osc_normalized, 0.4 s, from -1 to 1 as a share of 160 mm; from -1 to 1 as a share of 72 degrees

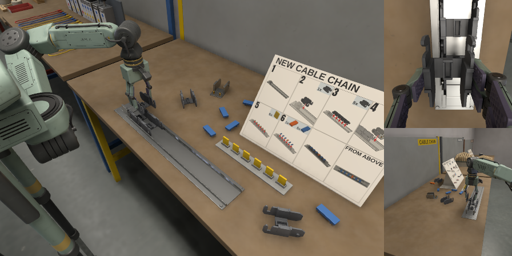R 556 84 102, 0 0 -100, -100 0 0, 57. Base. Camera 206 -628 643, 47 57 -67, 75 -66 -4

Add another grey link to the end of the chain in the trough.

[0.000, 0.000, 0.000, 0.000, 0.000, 0.000, 0.20, -0.058, -0.429, 0.000]
